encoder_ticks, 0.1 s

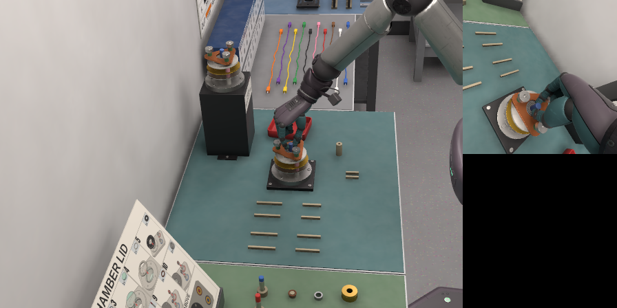R joints 1 40 -22 102 80 42 -114, 572 -55 115, 2 1 -100, 83 56 2, 1, tips 15 35 124, 16 59 125, 7 45 62, -10 42 56, -22 42 51. Torso joints 752. Base. Camera 308 1378 1180, 23 -77 -60, -97 -23 -8
2059,2509,1803,3210,2962,2523,753,1,15,35,124,16,59,125,7,45,62,-10,42,56,-22,42,51,752,0,0,2048

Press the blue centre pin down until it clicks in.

2059,2508,1803,3209,2961,2524,754,0,18,56,116,20,39,117,7,45,64,-10,42,56,-22,41,52,752,0,0,2048
